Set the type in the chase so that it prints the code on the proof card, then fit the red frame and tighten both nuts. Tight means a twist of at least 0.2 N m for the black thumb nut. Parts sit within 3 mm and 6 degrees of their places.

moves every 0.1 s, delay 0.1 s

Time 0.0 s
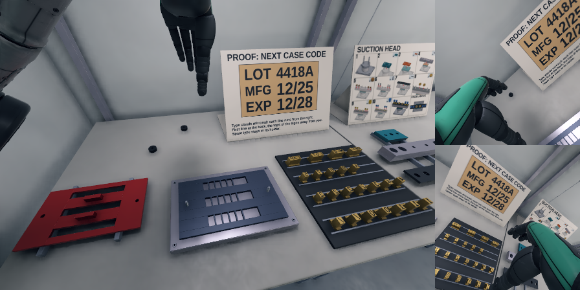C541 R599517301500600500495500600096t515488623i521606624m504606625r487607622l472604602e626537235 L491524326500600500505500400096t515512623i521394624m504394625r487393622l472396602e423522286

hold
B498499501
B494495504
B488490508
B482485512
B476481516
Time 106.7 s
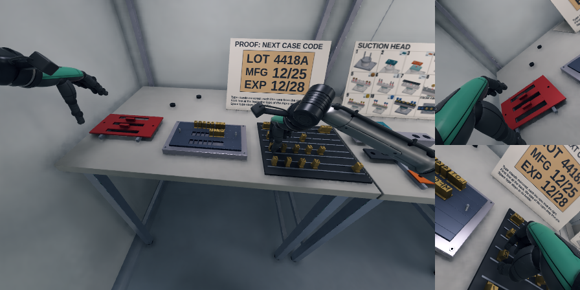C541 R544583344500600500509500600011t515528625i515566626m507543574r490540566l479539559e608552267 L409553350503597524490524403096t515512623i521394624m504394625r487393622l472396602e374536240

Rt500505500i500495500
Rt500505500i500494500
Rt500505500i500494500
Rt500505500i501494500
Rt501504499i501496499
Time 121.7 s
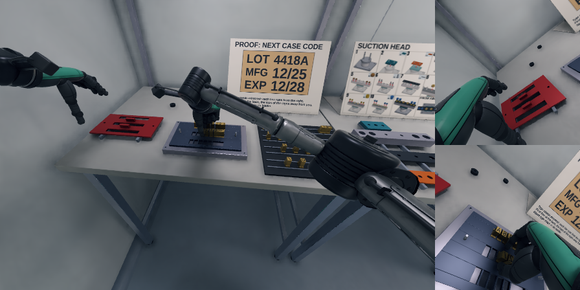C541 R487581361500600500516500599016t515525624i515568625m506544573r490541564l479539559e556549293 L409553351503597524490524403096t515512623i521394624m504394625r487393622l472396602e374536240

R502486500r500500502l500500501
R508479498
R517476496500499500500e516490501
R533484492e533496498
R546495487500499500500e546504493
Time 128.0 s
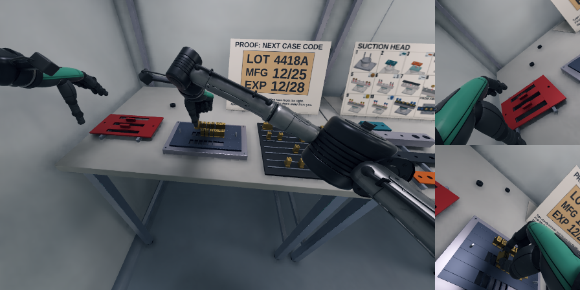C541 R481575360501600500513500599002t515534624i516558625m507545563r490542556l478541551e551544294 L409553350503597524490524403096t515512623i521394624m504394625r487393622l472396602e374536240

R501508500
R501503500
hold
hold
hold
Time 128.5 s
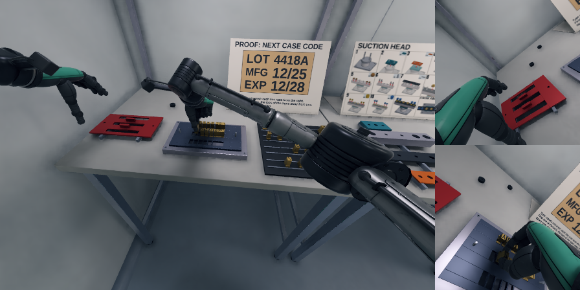C541 R481577360500600500513500599002t516534624i517558625m507545563r490543556l478542551e551546294 L409553351503597524490524403096t515512623i521394624m504394625r487393622l472396602e374536240

R502500499
R504501498
R504502498
R503502499
R501504499
R500507499
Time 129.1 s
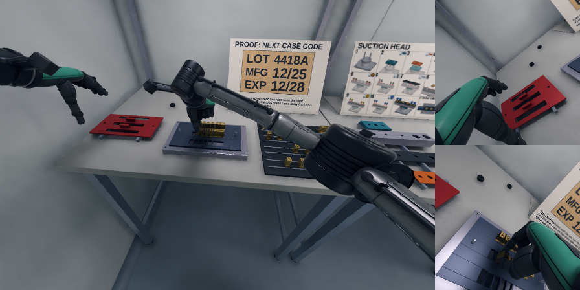C541 R482578360500600500513500599002t516534624i517558625m507545563r490543556l478542551e553547294 L409553351503597524490524403096t515512623i521394624m504394625r487393622l472396602e374536240

R500508500
R501506501
R502506501
hold
R501506500
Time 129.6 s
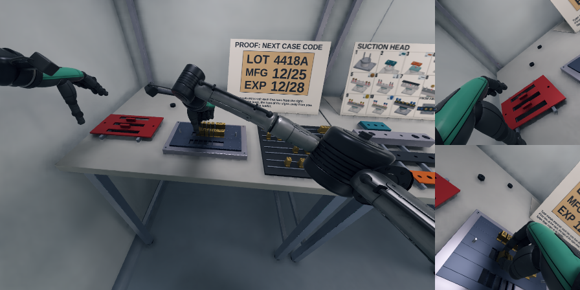C541 R482580360500600500513500599002t516534624i517557625m507545563r490543556l478542551e553548294 L409553351503597524490524403096t515512623i521394624m504394625r487393622l472396602e375536241

hold
R501504500
R501500500
R501495500
R501494500
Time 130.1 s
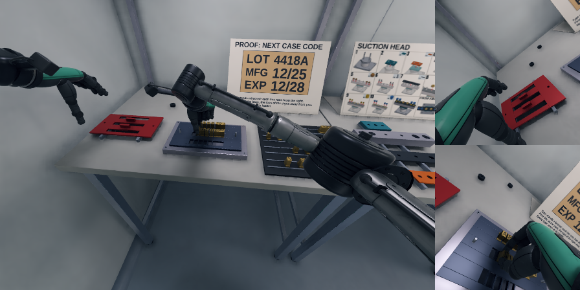C541 R483579360500600500513500599002t516534624i517557625m507545563r490543556l478542551e553547294 L409553351503597524490524403096t515512623i521394624m504394625r487393622l472396602e374536240

R500493500
hold
hold
hold
hold
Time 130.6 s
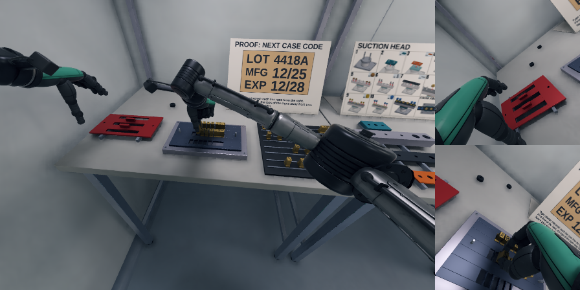C541 R483577360500600500513500599002t516534624i517557625m507545563r490543556l478542551e553547294 L409553350503597524490524403096t515512623i521394624m504394625r487393622l472396602e374536240

R500501500500499502500
R499502501501498504500
R499502501501499504500
R500501501
R501503500
R501506500
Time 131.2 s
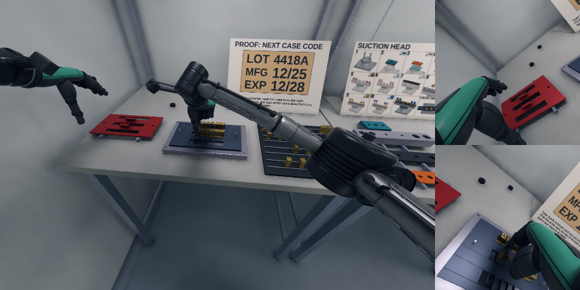C541 R482578361496600501511500599002t516534624i517557625m507545563r490543556l478542551e554548293 L409553350503597524490524403096t515512623i521394624m504394625r487393622l472396602e374536240

R500508500
R500507500
R500505500
R500501500
hold
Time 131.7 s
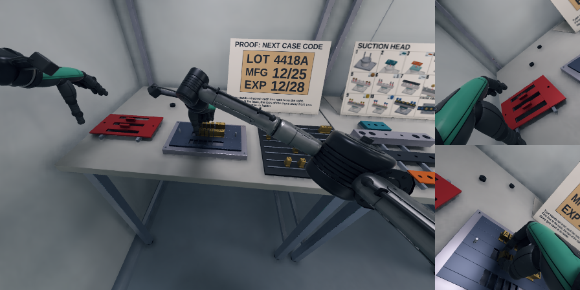C541 R482581361496600501511500599002t516534624i517557625m507545563r490543556l478542551e555550293 L409553351503597524490524403096t515512623i521394624m504394625r487393622l472396602e374536240

hold
Rt500507498i500494498
Rt500501500i500500501
Rt500499500i500501500
R500500500t500499500i500502500
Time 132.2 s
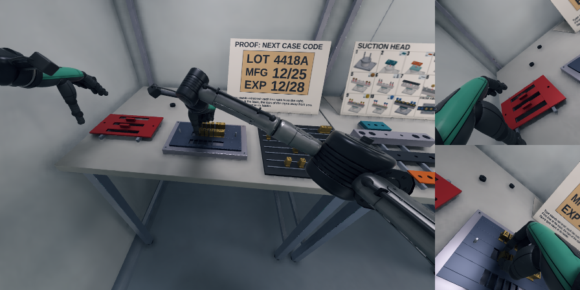C541 R482581361496600501511500599005t516532624i516559626m507545563r490543556l478542551e555550293 L409553351503597524490524403096t515512623i521394624m504394625r487393622l472396602e374536240

Rt500498500i500502499
Rt500498500i500503500
Rt500493500i500507500m500498503r500499504l501498502
Rt500494500i499507500m500498505l500499503
Rt499497500m500499508r500498507l501498505
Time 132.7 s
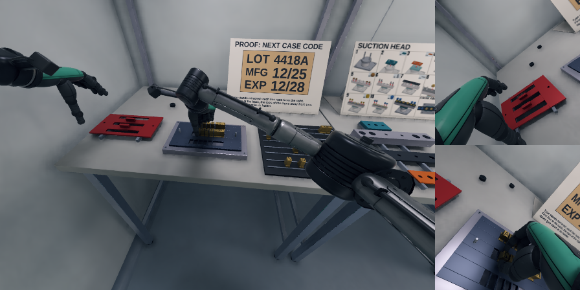C541 R482581361496600501511500599013t516526624i516565625m507543566r490542559l478541553e554550293 L409553351503597524490524403096t515512623i521394624m504394625r487393622l472396602e374536240

Ri499503500
Rt499500500m499501506r500501503l500500502
Rm500500502r500500502l500500502
R500496500m500500502r500500502
R500490499r500499503
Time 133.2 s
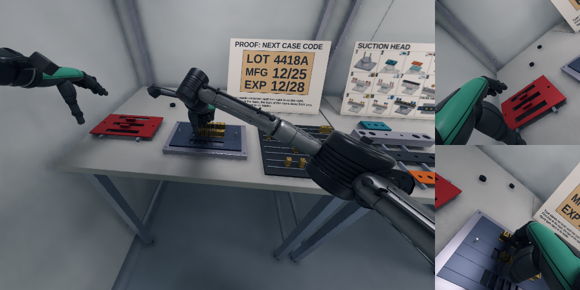C541 R482581361496600501511500599015t515525624i515568625m507543573r490541564l478540558e554549293 L409553351503597524490524403096t515512623i521394624m504394625r487393622l472396602e374536240

R502483499l501500501
R508477499m500500501l501500501e506488502
R522480500e518490501
R539490500500499499500l500499501e533498498
R551501499e543506494
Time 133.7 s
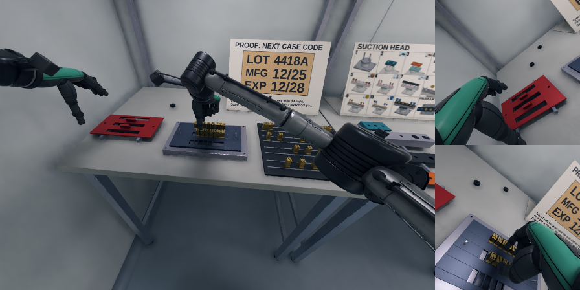C541 R493573360497600501511499599015t515525624i515568625m507543574r490540566l479539559e562546294 L409553351503597524490524403096t515512623i521394624m504394625r487393622l472396602e375536240

R554504499499500499500
R552503500499500499500
R552501499499500498500
R553501499
R554502499e539500482
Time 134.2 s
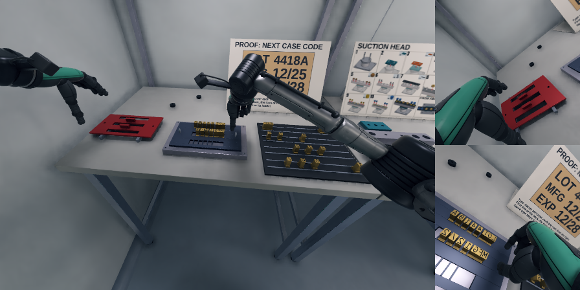C541 R517574360498600500511500599015t515525624i515568625m507543574r490540566l478539559e583549287 L409553351503597524490524403096t515512623i521394624m504394625r487393622l472396602e375536240

R553504500500500499500e537498481
R551503501
R544503501
R535504500500500499500
R524505499
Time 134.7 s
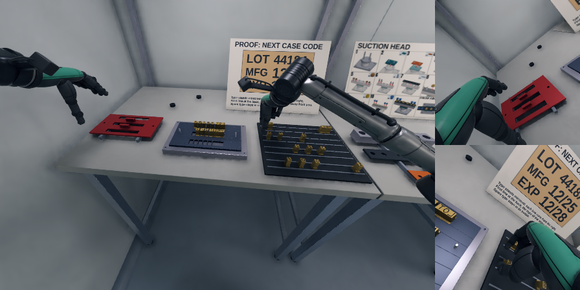C541 R541576360500600501511500599015t515525624i515568625m507543574r490540566l478539559e599549278 L409553351503597524490524403096t515512623i521394624m504394625r487393622l472396602e374536240

R515507499
R507505499
R502503500
hold
R500500500
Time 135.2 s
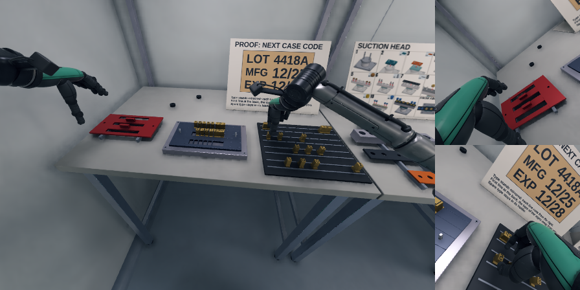C541 R545578360500600500511500599015t515525624i515568625m507543574r490540566l478539559e601550275 L409553351503597524490524403096t515512623i521394624m504394625r487393622l472396602e374536240

hold
R501503499500499500500
R501508500
R501512500500499500500
R500512500
R500508500
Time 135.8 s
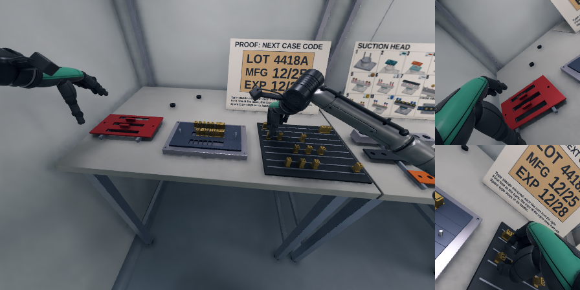C541 R546583360500600500509500600015t515525624i515568625m507543574r490540566l478539559e602551274 L409553351503597524490524403096t515512623i521394624m504394625r487393622l472396602e374536240

R500504500
hold
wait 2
Rt500504500i500496500
hold
Rt500504500i500496500
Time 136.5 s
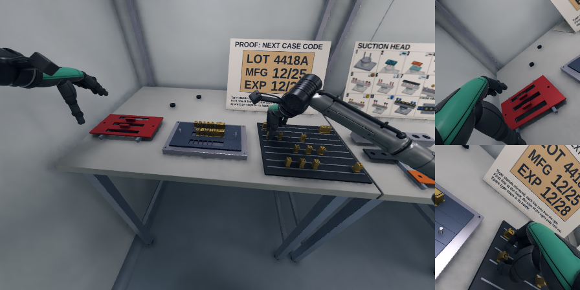C541 R546583360500600500509500600013t515527624i515567625m507543574r490540566l478539559e602552274 L409553351503597524490524403096t515512623i521394624m504394625r487393622l472396602e374536240

Rt500504500i500496500
Ri500496500
Rt500503500i500496500
Rt500504500i500496500
Rt500504500i500496500
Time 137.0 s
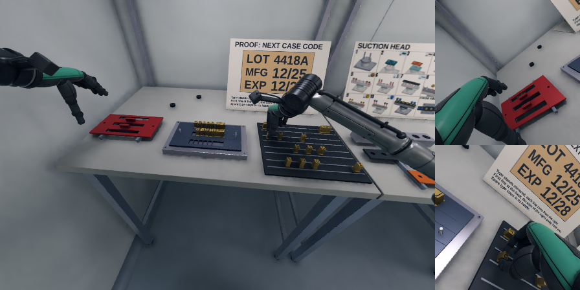C541 R546583360500600500509500600005t515532624i516561625m507543574r490540566l478539559e602552274 L409553351503597524490524403096t515512623i521394624m504394625r487393622l472396602e374536240

Rt500499500i501495500
Rt500504499i501496499r500500499
Rt501510497i502491497m500500497r500500497l501501498
Rt502516495i502488495
R500496499m500500497r500500497l501501497
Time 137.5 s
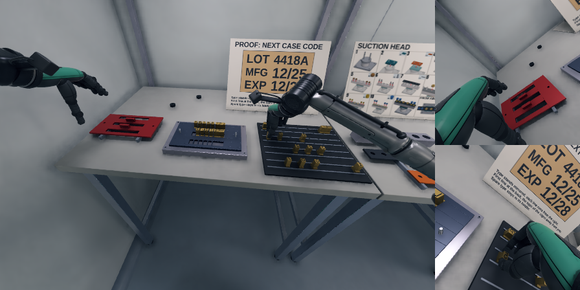C541 R546583360500600500509500600002t515534624i516558625m507543572r490541564l479539558e602552274 L409553351503597524490524403096t515512623i521394624m504394625r487393622l472396602e374536240

R500490499i502487495m500500497r500500497
R499480499m500500497l500500498
R496470499m500500497r500500497l500500498
R484468499e489487513
R466474500m500500497r500501497l500501498e478489520
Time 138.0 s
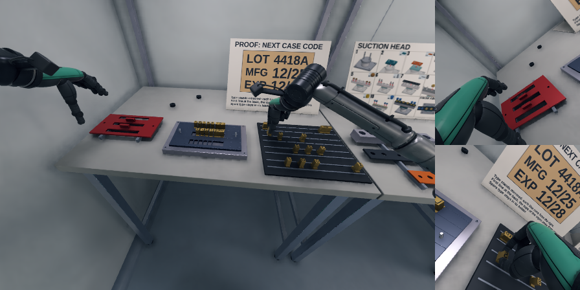C541 R543573360500600501509499600001t515534624i517558625m507543568r490540560l479540554e600548277 L409553351503597524490524403096t515512623i521394624m504394625r487393622l472396602e374536240

R451485501499501500500e468494525
R444493502m500500497r500501497l500501498e461497526
R442498502e459498523
R442499500501501500500m500501498r500501498l500501498e458497520
R443501498
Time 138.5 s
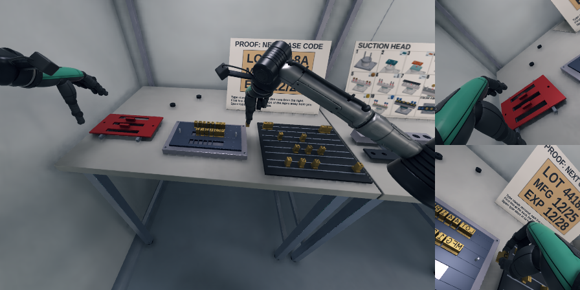C541 R519569360500600499510501599001t515534624i517558625m507544565r490542557l478541552e581546289 L409553350503597524490524403096t515512623i521394624m504394625r487393622l472396602e374536240

R444502499
R444501500500501500500
R444501500
R446500500
R453502501e458492502
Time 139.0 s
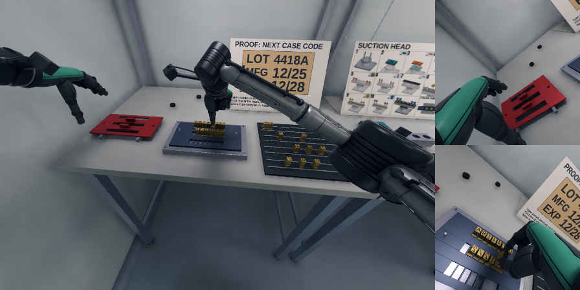C541 R490570360500600499512501599002t515534624i517558625m507544564r490542556l478542551e556544294 L409553350503597524490524403096t515512623i521394624m504394625r487393622l472396602e374536240

R466508502e470495500
R482516502
R494519501
R499515500
R500507499
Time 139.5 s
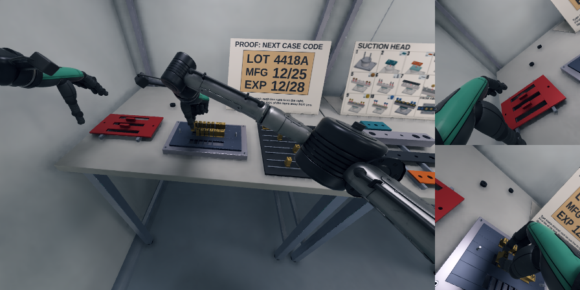C541 R478576361500600500512500599002t515534624i517558625m507544564r490542556l478542551e548544294 L409553350503597524490524403096t515512623i521394624m504394625r487393622l472396602e374536240

R501503499
hold
hold
R500499500
R500500500500501500500t503514495m500501499r499501499
R500500499
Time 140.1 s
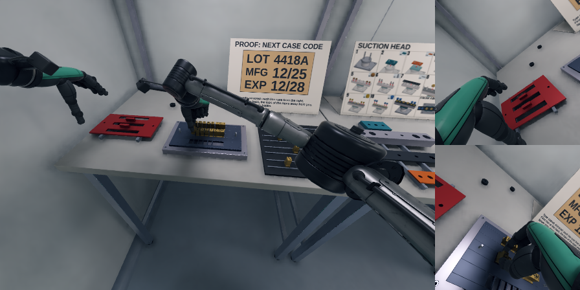C541 R478578361500600500512500599002t515534624i517558625m507545564r490542556l478542551e548545294 L409553350503597524490524403096t515512623i521394624m504394625r487393622l472396602e374536240

R500502498500501500500
R500504499500501500500
R501505499
R500505499
R500504499
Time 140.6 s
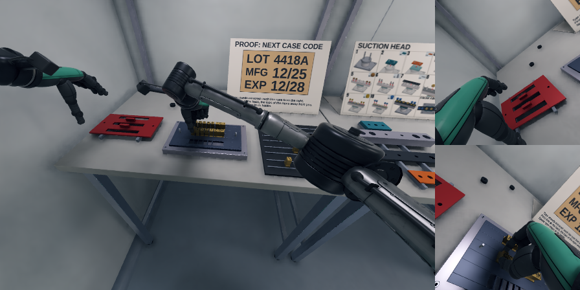C541 R478579360500600500514500599002t516535624i517558625m507545563r489543556l478542551e548546294 L409553350503597524490524403096t515512623i521394624m504394625r487393622l472396602e374536240

hold
hold
hold
R500500499t501507498i501493498
Rt500499500i500499500
Ri500501500
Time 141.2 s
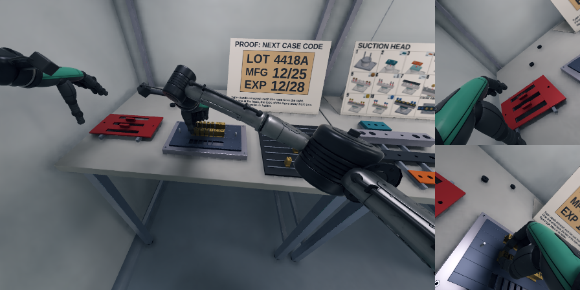C541 R478580360500600500514500599003t516534624i517559626m507545563r489543556l478542551e548547293 L409553350503597524490524403096t515512623i521394624m504394625r487393622l472396602e374536240

Rt500499500i500501500
Rt500498500i500502500
Rt500497500i499503500
Rt500493500i499508499m500498503r500499504l500499503
Rm500499504
Rt499496500i499505500m500499507r500498507l501498506
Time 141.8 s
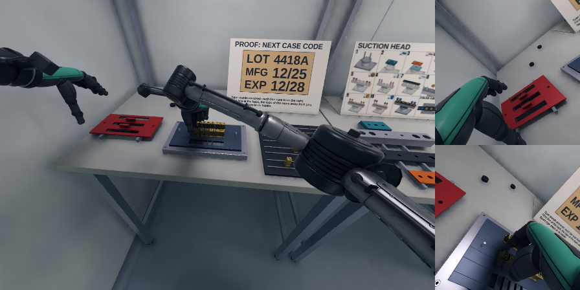C541 R478580360500600500514500599013t516527624i516567625m507544565r490542559l478541553e548547293 L409553350503597524490524403096t515512623i521394624m504394625r487393622l472396602e374536240

Rm499500506l501499503
Rm499500506r500501503l500500503
R500499500m500499504r500500502l500500502
R500496500m500500502r500500502
R501490500m500500502r500499503
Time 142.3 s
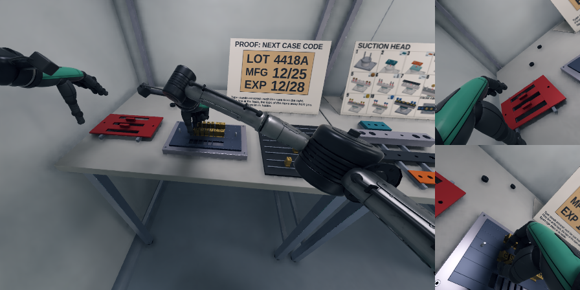C541 R478580360500600500514500599016t515525624i515569626m506543573r490541564l478540558e548546293 L409553350503597524490524403096t515512623i521394624m504394625r487393622l472396602e374536240

R505483500r500500501l501500501
R511478501r500499501
R523481503
R537490506l500499501e532498500
R547497508500499500500e540502498
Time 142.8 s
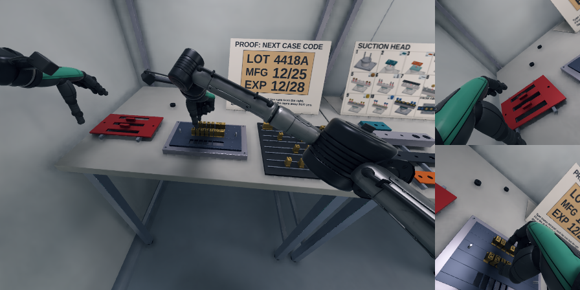C541 R487572362500600500514500599016t515525624i515569626m506543574r490540566l479540559e555544294 L409553351503597524490524403096t515512623i521394624m504394625r487393622l472396602e375536240

R551500510e541503496
R551501511
R550500511500499500500
R550500511
R550502510500499500500
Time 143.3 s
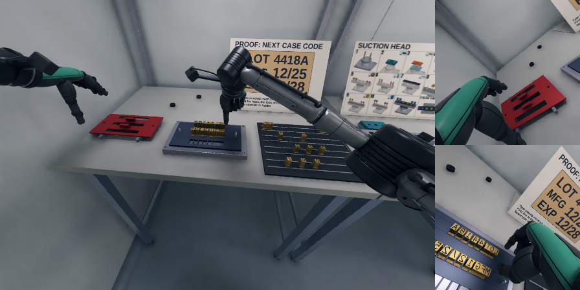C541 R512572367500600501512499599016t515525624i515569626m506543574r490540566l478539560e575546291 L409553350503597524490524403096t515512623i521394624m504394625r487393622l472396602e374536240

R550504510499499500500
R550503511e529499488
R548504511500499500500e527498488
R546503511
R540505509
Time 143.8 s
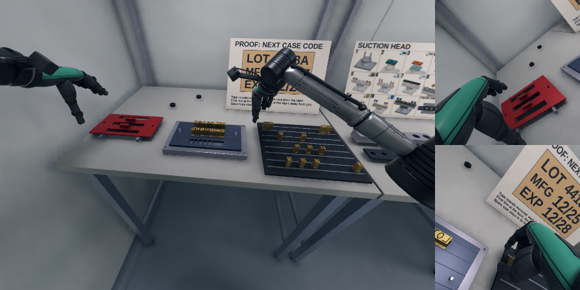C541 R537574373500600500510500599016t515525624i515569626m506543574r490540566l478539560e589546285 L409553350503597524490524403096t515512623i521394624m504394625r487393622l472396602e374536240

R533505507
R524507505
R515508504
R506507502
R502503501
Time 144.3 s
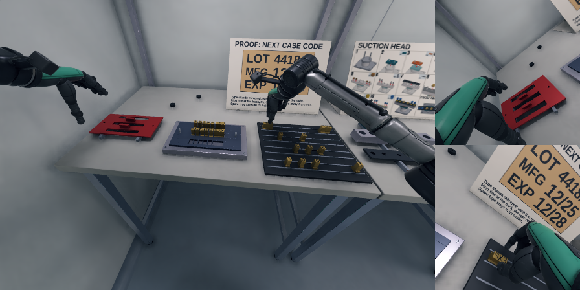C541 R548578375500600500510500599016t515525624i515569626m506543574r490540566l478539560e593548282 L409553350503597524490524403096t515512623i521394624m504394625r487393622l472396602e374536240

hold
hold
hold
R500506499500499500500
R501512498
R501515498500499500500
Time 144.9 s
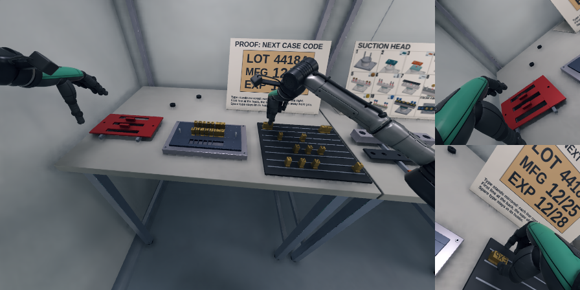C541 R548580375500600500509500600016t515525624i515569626m506543574r490540566l478539560e594549281 L409553350503597524490524403096t515512623i521394624m504394625r487393622l472396602e374536240

R500511499
R500506500
hold
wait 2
Rt500504500i500495500
hold
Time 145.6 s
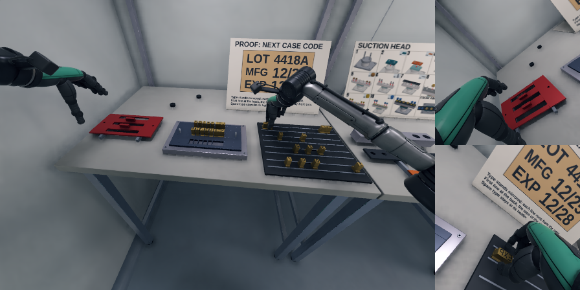C541 R548584375500600500509500600016t515525624i515569626m506543574r490540566l478539560e594550281 L409553350503597524490524403096t515512623i521394624m504394625r487393622l472396602e374536240

Ri500494500
Rt500503500i500494500
Rt500503500i501494500
Ri501494500
Rt500503500i501494500
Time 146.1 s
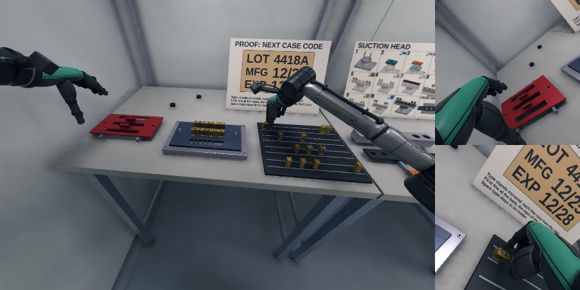C541 R548583375500600500509500600005t515531624i516560626m506543574r490540566l478539560e594550281 L409553350503597524490524403096t515512623i521394624m504394625r487393622l472396602e374536240

Rt500503500i500499499
R500497500t500501500i500496499
R500490499t500506498i501491497m500500498r500501498l501500499
R499480499t501511496i502485495m500500497r500500497l501500497
R496470498t501514495i503485494m500500497
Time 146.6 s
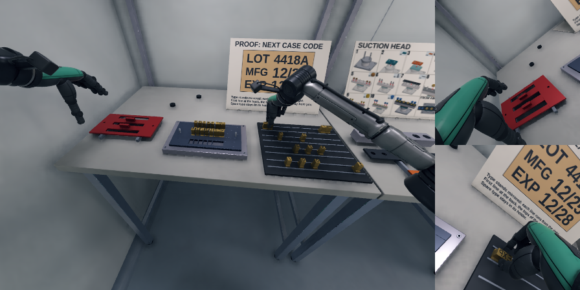C542 R548581375500600500509500600003t515532624i516557626m506543573r490540565l479539559e594549281 L409553350503597524490524403096t515512623i521394624m504394625r487393622l472396602e374536240

R486468492t501515496m500500497r500500497l501500497e497486505
R470474482500501500500m500500497r500500497l501501497
R458483474i502486495m500500497
R453492471500501500500t502514496m500500497r500500497l500500498
R452497472m500500497l500500498
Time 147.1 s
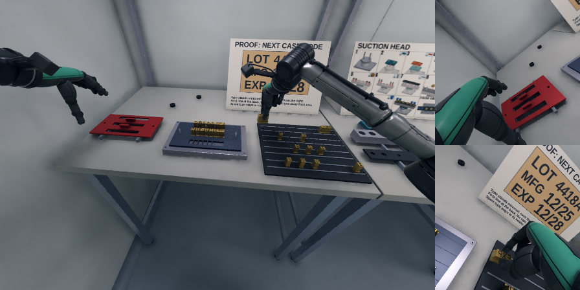C541 R536570367500600501510500599002t515533624i517556626m506544569r490540561l479540555e590546284 L409553351503597524490524403096t515512623i521394624m504394625r487393622l472396602e374536240

R450500472499501500500m500500497r500501497l500500498
R450500471499502500500e477500512
R450500470m500500497r500501498l500501498e475499511
R454501473e474500510
R459503478
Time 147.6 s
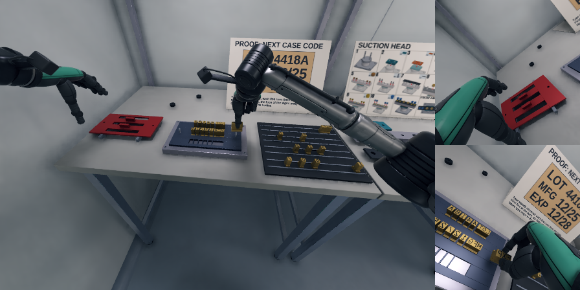C541 R511570353500600500513500599002t515533624i517556626m506544564r490541557l478540552e579547289 L409553350503597524490524403096t515512623i521394624m504394625r487393622l472396602e374536240

R471510485t503514495m500501499r500501499l500501499
R483516492
R493517497
R498512499r499502499
R500506500
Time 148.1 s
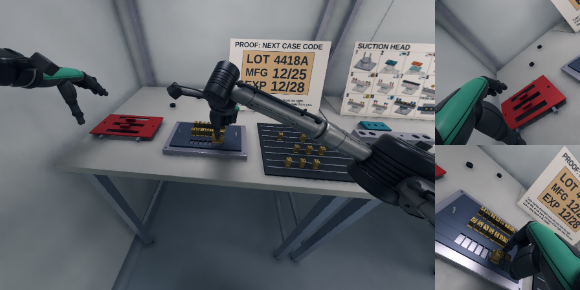C541 R500576347500600500512500599003t515533624i517556626m506545563r490542556l478541551e573550290 L409553351503597524490524403096t515512623i521394624m504394625r487393622l472396602e374536240

hold
R501500500500501500500
hold
R500499500
R500498501
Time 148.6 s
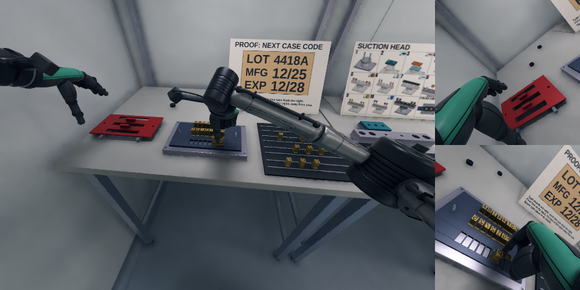C541 R500577347500600500513500599003t515533624i517556626m506545563r489543555l478542550e573551290 L409553351503597524490524403096t515512623i521394624m504394625r487393622l472396602e374536240

R501498502500502500500
hold
hold
R501501500
R501503500
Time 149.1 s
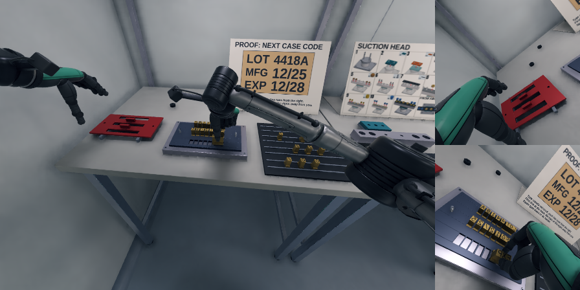C541 R500577348500600500515500599003t515533624i517556626m506545563r489543555l478542550e573550290 L409553351503597524490524403096t515512623i521394624m504394625r487393622l472396602e374536240

R500505500
R500506500
R500505500
R500502500
Rt503514496
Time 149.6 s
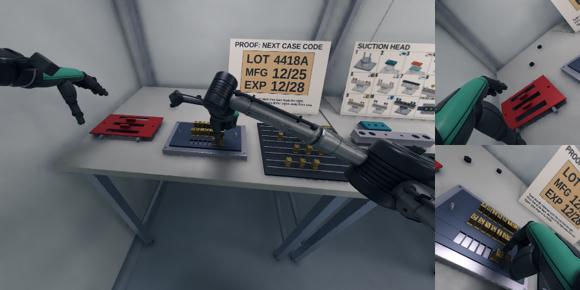C541 R500580348500600500515500599003t515532624i517556626m506545563r489543555l478542550e573552290 L409553351503597524490524403096t515512623i521394624m504394625r487393622l472396602e374536240

hold
hold
Rt502507498i501493498
Rt500501500i500501500
Rt500499500i500501500
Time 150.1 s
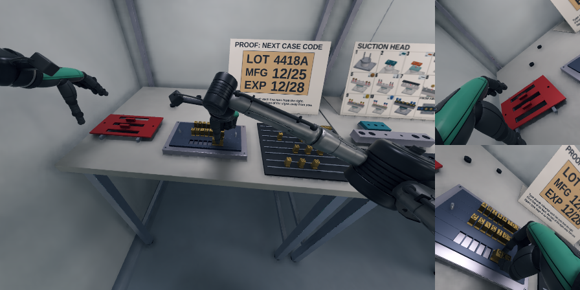C541 R500580348500600500515500599004t516532624i517556626m506545563r489543555l478542550e573552290 L409553351503597524490524403096t515512623i521394624m504394625r487393622l472396602e374536240

Rt500499500i500502500
Rt500498500i500502500
Rt500498500i499503500
Rt500492500i499510500m500499504r500498504l500499503
Rt500493500i499509500
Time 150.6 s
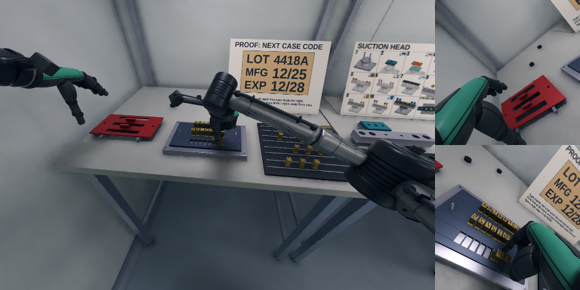C541 R500580348500600500515500599009t515528624i517560626m506545563r489543556l478542550e573552290 L409553351503597524490524403096t515512623i521394624m504394625r487393622l472396602e374536240

R500499499t500496500i499507500m500499508r500498507l501498506
Rt500501500l501499503
Rt500503500m500501504r500500503
Rt500502500m500500502r500500502l500500502
R501496499m500500502r500500502l500500503
